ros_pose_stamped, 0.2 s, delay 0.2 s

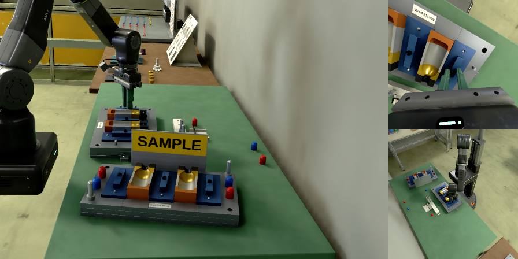R 387 274 930, 1 0 -100, -51 86 -1, 16. Base. Camera 423 -1146 1412, 13 92 -37, 99 -12 6
pose: {position: {x: 0.3867, y: 0.2742, z: 0.9304}, orientation: {x: -0.266, y: 0.964, z: -0.003, w: 0.003}}
gripper: {position: 0.0164}
base: {forward: 0.0000, left: 0.0000, turn_left: 0.000}

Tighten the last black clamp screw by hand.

pose: {position: {x: 0.3866, y: 0.2744, z: 0.9301}, orientation: {x: -0.266, y: 0.964, z: -0.003, w: 0.003}}
gripper: {position: 0.0004}
base: {forward: -0.0001, left: 0.0000, turn_left: 0.000}
